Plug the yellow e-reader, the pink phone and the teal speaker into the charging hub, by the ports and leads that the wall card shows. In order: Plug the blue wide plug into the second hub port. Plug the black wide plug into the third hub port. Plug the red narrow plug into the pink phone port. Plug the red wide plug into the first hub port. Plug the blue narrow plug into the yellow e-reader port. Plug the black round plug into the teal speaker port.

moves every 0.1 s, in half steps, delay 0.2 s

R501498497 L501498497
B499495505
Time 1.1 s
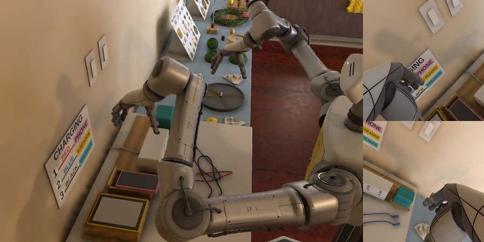C539 R550671537501600500408501539104t509490633i525612635m507613635r489613631e625658586 L470663446500600500592500461104t509510633i525388635m507387635r489387631e503655359

R502498499 B497483517
L504498500 B494467533
B492454546
B491446553
B492446552
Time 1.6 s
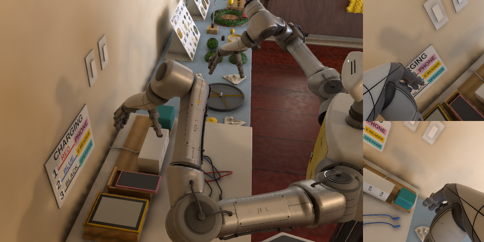C539 R547671538501600500406501533104t509490633i525612635m507613635r489613631e621658591 L473663442500600500595500467104t509510633i525388635m507387635r489387631e510654358

B493454545
B495467533
B497484517
hold
hold
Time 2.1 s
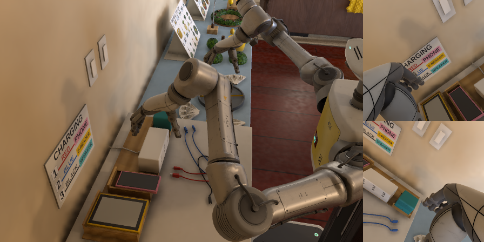C539 R544672545501600500402501519104t509490633i525612635m507613635r489613631e606658607 L485662439500600499598500482104t509510633i525388635m507387635r489387631e535655360

hold
hold
hold
hold
hold
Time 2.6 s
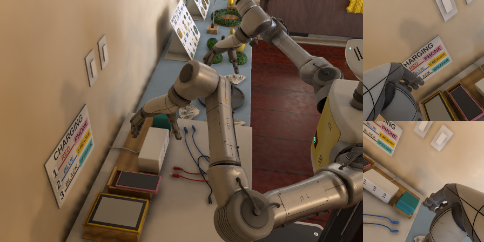C539 R543671544501600500402501519104t509490633i525612635m507613635r489613631e606658607 L485662438500600500598500482104t509510633i525388635m507387635r489387631e536655360

hold
Rm500499500
Ri498500500m499487501r500493501
Ri495500500m498454486r499465497
Ri493500499m499443464r500435471
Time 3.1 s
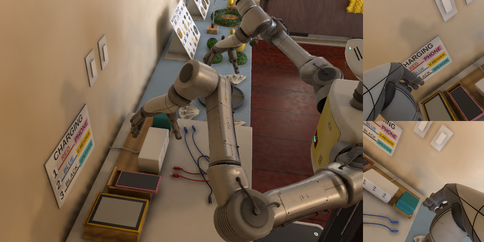C539 R543671544501600500402501519104t509490633i525612635m507612635r489613631e606658607 L485663438500600500598500482104t509510633i525388635m507387635r489387631e536654360

Ri494500499m501454451r500443448
Rm502480464r503470447
Rm501494483r501494473
Rm501498493r501499492
Rm500499495r500500495
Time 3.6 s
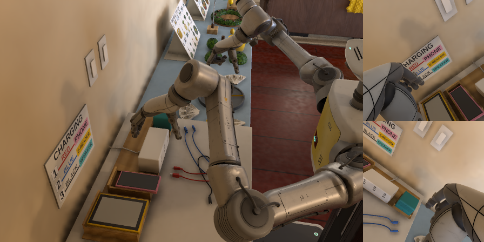C539 R543671544501600500402501519074t509490633i517612634m506548586r489544578e606658607 L485663438500600500598500482104t509510633i525388635m507387635r489387631e536654360

hold
R501502496498502498500m500500498
R496508489493506495500
R488518480486512489500e476506490
R482528469480520483500e467502486
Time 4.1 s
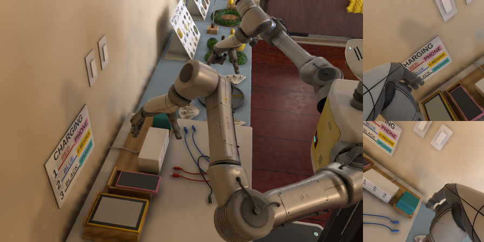C539 R543672543502600499402502520074t509490633i517612634m507547580r489543571e606658607 L485662438500600500598500482104t509510633i525388635m507387635r489387631e536654360

R478538459475530478500e457502480
R474548450472538473500e448502473
R468558443471546467500e439506467
R466564439474554462500e431502458
R465574437480564459500e427496451
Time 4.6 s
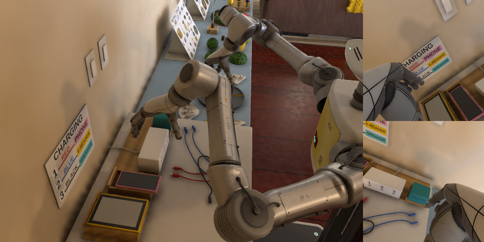C539 R538681533517596476412526540074t509490633i517612634m507547580r489543571e597659603 L485663438500600500598500482104t509510633i525388635m507387635r489387631e536655360

R466580439488572460500e426494445
R468586443498580460500e425488437
R470590451511584461500e426486433
R473592465522590467500e429482426
R474592481533592473500e432482422
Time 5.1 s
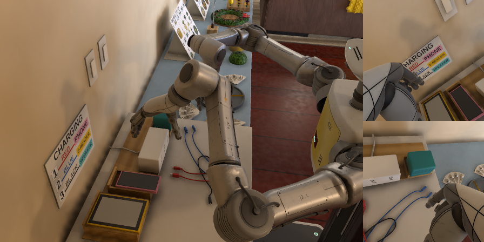C539 R529701517526583451465556575074t509490633i517612634m507547580r489543571e579658591 L485663438500600500598500482104t509510633i525388635m507387635r489387631e536654360

R477586496543592481500e440478422
R480574512551590490500e445474419
R481562528557588499500e452474420
R481548540560582507500e458472421
R481532547562576512500e465472423
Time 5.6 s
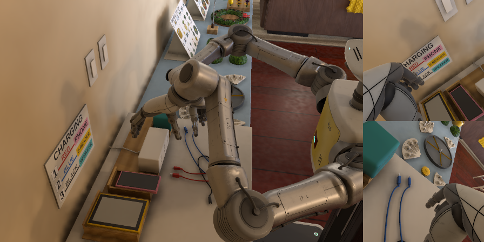C539 R520724515507594468543526586074t509490633i517612634m507547580r489543571e563652572 L485663438500600500598500482104t509510633i525388635m507387635r489387631e536654360

R481516551558568517500e472476430
R481504549553558520500e478478437
R484494544547548521500e481482445
R487488537541540521500e487484454
R492488530532530518500e491490465
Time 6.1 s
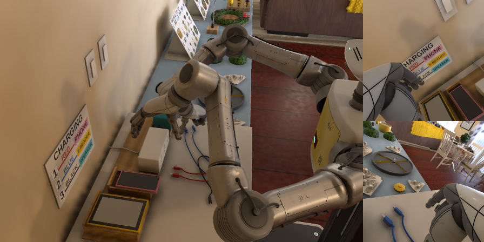C539 R514730529490598518586499550074t509490633i517612634m507547580r489543571e555645555 L485663438500600500598500482104t509510633i525388635m507387635r489387631e536654360

R494490522521518512500e493496475
R498494511512510508500
R501498504
hold
R502498502
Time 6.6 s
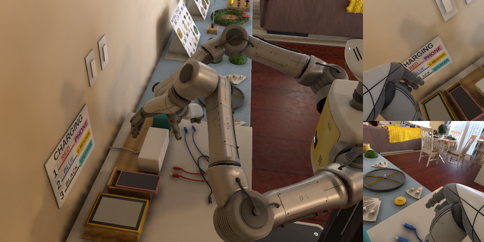C539 R511728536485590541595501532074t509490633i517612634m507547580r489543571e553642547 L485663437500600500598500482104t509510633i525388635m507387635r489387631e536654360

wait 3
R504498501
hold
R504496501
hold
hold
R502500502
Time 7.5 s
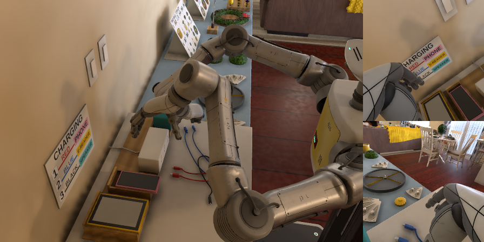C539 R511728536485590541595501532074t509490633i517612634m507547580r489543571e553641547 L485663438500600500598500482104t509510633i525388635m507387635r489387631e536654360

R502508502t501505501i500491502
R504522501t501508501i499488502
R504534499t502511500i500486501
R504540499t502511500i500489500
R504540501t502510500i500490500
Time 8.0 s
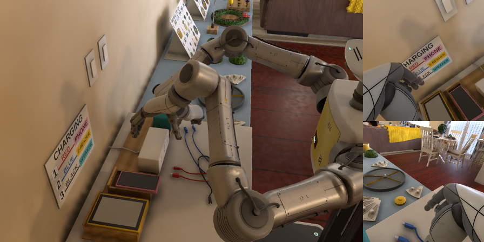C539 R512731536485590541595501532062t510496634i516602636m507547580r489543571e553643547 L485663437500600500598500482104t509510633i525388635m507387635r489387631e536654360

R505540503t502509500i500490500
R503530504t502510500i500489500
R502516502t502510500i500489500
Rt502510500i500489500
Rt502509500i500489500
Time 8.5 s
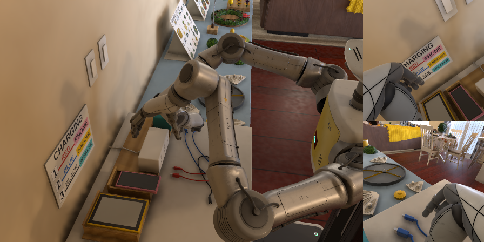C539 R512740536485590541595501532038t512512634i516585636m507547580r489543571e551649547 L485663438500600500598500482104t509510633i525388635m507387635r489387631e536654360

Rt501508500i500494500
Rt501507500i500494499
Rt502508500
Rt500502500i500494499
Rt501512497i502483496m500500498r500500498
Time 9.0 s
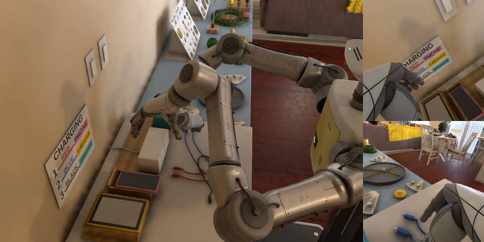C539 R512741536485590541595501532018t514525634i517572635m507547580r489543571e551650547 L485663437500600500598500482104t509510633i525388635m507387635r489387631e536654360

Rt500500501i500500501m500501500r500500501
R502498502t500500501i499504501m500500501r500500501
R499500506t500508499i500497499m500500499r500500499
R493506518500498500500t500501500i499503500m500500501r500500501
R489514525500496498500r500500501
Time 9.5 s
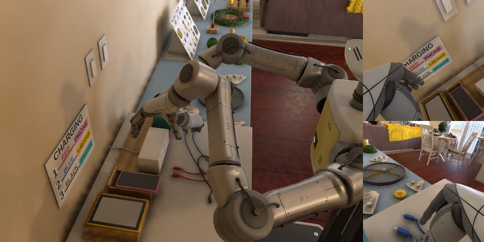C539 R512741536485590541595501532012t515530634i517568635m507547580r489543571e551650547 L485663437500600500598500482104t509510633i525388635m507387635r489387631e536654360

R489520527500494500500m500500501r500500501
R492522524
R496522519500496500500
R498522511
R499520504
